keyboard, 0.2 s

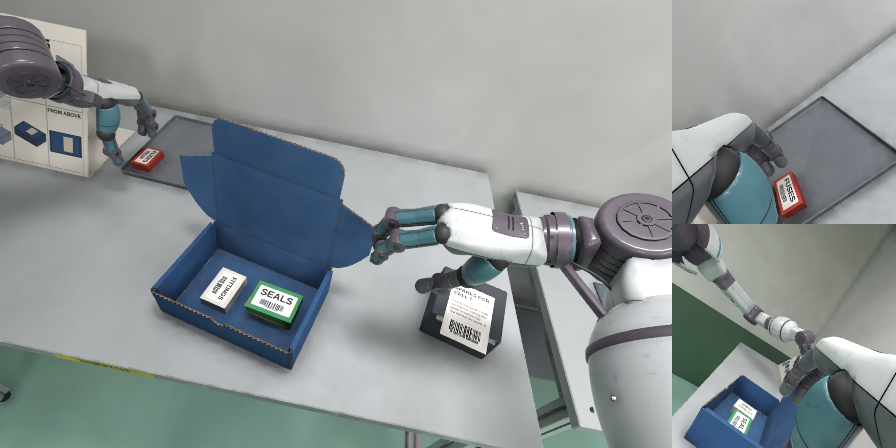R 145 388 279, -51 85 14, -82 -53 22, 66, tips 21 15 153, 30 101 154, 6 101 154. L -368 498 628, 1 100 3, -26 3 -96, 81, tips 22 -7 153, 30 -108 155, 6 -108 155. Base. Camera 599, 9 74 67, 99 -13 0

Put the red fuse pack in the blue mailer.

L> a5 f9 w24 q1
